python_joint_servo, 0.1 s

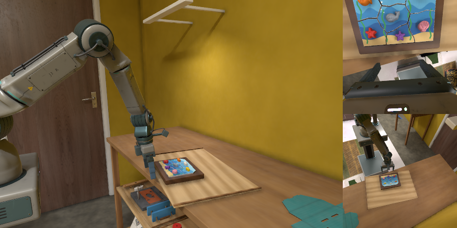R joints 14 48 27 109 -48 29 -122, 569 54 33, 10 -2 -100, -21 -98 0, 110. Torso joints 555. Camera 212 -793 423, 48 86 -17, 87 -49 -4
arm.servo_j([0.240, 0.837, 0.468, 1.895, -0.831, 0.510, -2.121])
arm.gripper.move(0.110)
torso.move(0.555)

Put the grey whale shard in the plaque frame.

arm.servo_j([0.233, 0.847, 0.458, 1.892, -0.839, 0.500, -2.113])
